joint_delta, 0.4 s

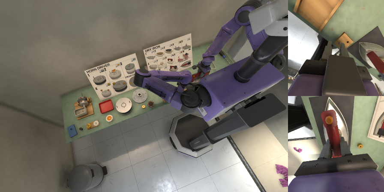R joints 134 -12 21 127 128 11 -22, 335 -114 97, 0 0 -100, 100 2 0, 29. L joints 89 35 56 131 -94 -77 152, 283 96 71, 0 0 -100, 48 -88 0, 29. Torso joints 840. Base. Camera -103 511 1108, 42 -11 -90, -42 -90 -9

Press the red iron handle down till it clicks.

R499498496502500489504520 L500500500500500500500500 B500500500
